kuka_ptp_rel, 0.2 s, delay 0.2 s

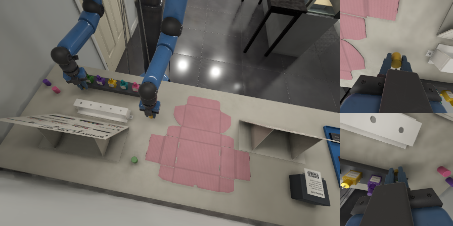R joints 4 5 88 0 -92 -31, 465 -243 83, 1 -1 -100, 46 -89 1, 13. L joints -7 20 63 0 -83 7, 546 161 63, 0 1 -100, 0 -100 -1, 28. Torso joints 845. Base. Camera 892 282 827, -44 -3 -90, -18 98 6

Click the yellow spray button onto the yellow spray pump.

R: PTP_REL {A1 -7.44, A2 -2.89, A3 5.86, A4 0.20, A5 -3.05, A6 8.69}
R: GRIP(7.0)
L: PTP_REL {A1 0.04, A2 -0.06, A3 0.10, A4 0.02, A5 -0.03, A6 -0.04}
L: GRIP(19.2)
